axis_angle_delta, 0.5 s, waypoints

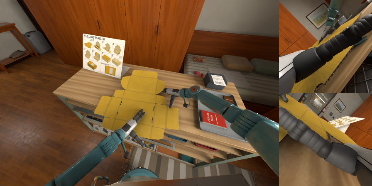R 599 -237 787, 20 24 -95, 61 73 31, 96, tips 122 1 32, 26 144 97, 4 153 103. L 402 0 771, 37 -29 -88, -68 56 -47, 96, tips 123 -4 33, 27 -143 97, 3 -153 102. Base. Head -4 48. Camera 142 -5 1374, 67 -5 -74, -7 -100 0

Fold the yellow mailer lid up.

right position: 0.3 0.2 0.0; rotation: 0.78 -0.05 0.62 0.3; thumb: 0.0 0.0 0.0; index: 0.2 0.6 -0.8; middle: 0.1 0.2 -0.3
left position: -0.6 0.2 -0.5; rotation: 0.61 0.78 -0.10 10.7; thumb: -0.1 0.4 -0.1; index: 0.0 0.0 -0.1; middle: 0.6 -0.3 -0.4
base: 0.0 0.0 0.0
